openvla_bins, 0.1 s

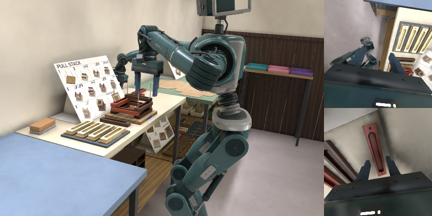R -291 -110 1807, -25 89 39, -83 -40 39, 45. L -59 -63 1072, -6 95 30, -87 -20 45, 66. Base. Camera 493, 6 -95 -30

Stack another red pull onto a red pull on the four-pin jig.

127 130 129 127 129 127 104 128 128 128 128 128 128 153 128 128 128
